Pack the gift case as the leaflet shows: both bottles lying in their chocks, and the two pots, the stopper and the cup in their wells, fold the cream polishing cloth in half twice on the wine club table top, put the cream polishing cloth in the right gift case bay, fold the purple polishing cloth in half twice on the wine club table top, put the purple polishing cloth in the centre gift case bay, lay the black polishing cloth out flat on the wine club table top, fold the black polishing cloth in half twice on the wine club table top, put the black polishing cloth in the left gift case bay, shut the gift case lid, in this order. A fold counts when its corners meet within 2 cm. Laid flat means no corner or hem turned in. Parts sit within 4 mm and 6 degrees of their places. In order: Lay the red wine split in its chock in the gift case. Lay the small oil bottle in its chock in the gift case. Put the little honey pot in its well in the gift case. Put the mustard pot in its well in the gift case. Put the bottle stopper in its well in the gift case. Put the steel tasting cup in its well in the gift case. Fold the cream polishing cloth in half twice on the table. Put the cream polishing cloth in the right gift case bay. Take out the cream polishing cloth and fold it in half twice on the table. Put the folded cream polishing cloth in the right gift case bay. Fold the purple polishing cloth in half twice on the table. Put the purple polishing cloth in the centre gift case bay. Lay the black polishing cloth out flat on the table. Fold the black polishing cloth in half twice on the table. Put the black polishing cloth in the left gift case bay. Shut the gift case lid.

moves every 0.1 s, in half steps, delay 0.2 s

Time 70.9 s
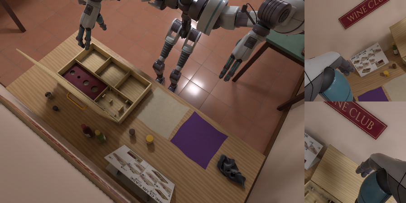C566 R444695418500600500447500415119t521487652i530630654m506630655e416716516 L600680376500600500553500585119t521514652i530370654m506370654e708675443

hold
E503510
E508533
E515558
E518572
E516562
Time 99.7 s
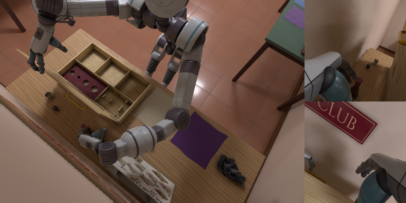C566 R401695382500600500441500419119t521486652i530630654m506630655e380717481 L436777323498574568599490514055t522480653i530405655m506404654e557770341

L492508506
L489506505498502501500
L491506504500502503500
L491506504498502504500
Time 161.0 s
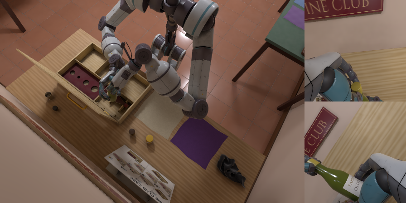C566 R461770375544502410410495456045t522520653i530586655m506586655e433804541 L465737374458590509537508593015t524461653i530421654m506431653e581760355

Rt502530494i500481495m500492497 Lt501468487
Rt503535490i500477492m500489495
hold
Rt503533490i499475492m500486496
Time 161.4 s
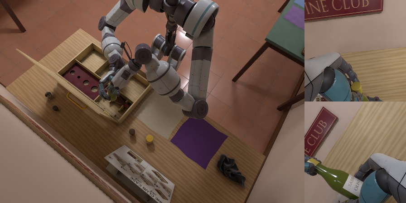C566 R461770375544502410410495456035t522528652i530583654m506583654e433804541 L465737374458590509537508593015t524461653i530421654m506431653e581760355

Ri499475492
hold
Rm501488496
Lt500468488i499524491m500508496
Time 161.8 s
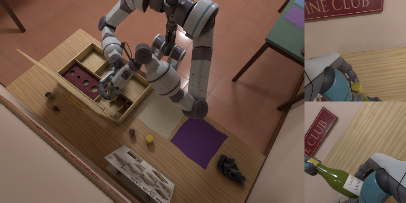C566 R461770375544502410410495456033t522529652i530583654m505582654e434804541 L465737374458590509536508593015t524461653i530421654m506431653e581760355

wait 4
L500500500t500483495i500513496m501504498
Lt500500499i500501500m500501500
Lt500501500i500499500m500499500
R501498502500500500500
Lt500499500i500499500m500498500
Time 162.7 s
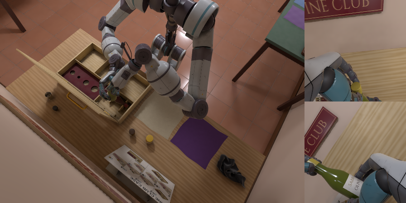C566 R461771375544502410410496456033t522529652i530583654m506582654e434804541 L464737374457590509536508593017t523463653i530420655m505431653e581760355

Lt500500499i500499500m500498500
Lt500504499i500495499m500494500
Lt499508500i500491500m500487501
Lt499512500i500489500m500483501
Lt499511501i500489500m501484501
